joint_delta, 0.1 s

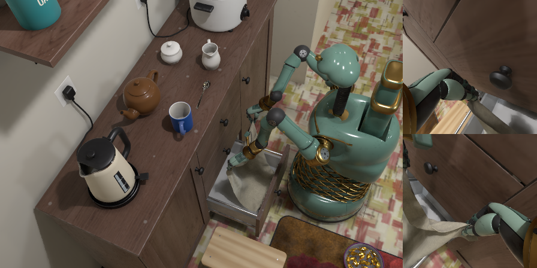R joints 122 12 48 111 61 39 -69, 413 5 422, -4 17 -98, 98 18 -1, 0, tips 12 34 106, 17 41 105, 2 39 106. L joints 131 -7 1 123 55 44 16, 425 255 400, 34 6 -94, -46 -86 -22, 0, tips 11 -36 105, 19 -39 104, 3 -43 108. Torso joints 179. Camera 16 1059 2068, 30 -46 -84, -90 -42 -10

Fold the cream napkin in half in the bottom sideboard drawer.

R504496496481510492483500t502515495i499491496m501495497 L499507497491458509507500t503486496i498507497m501508496
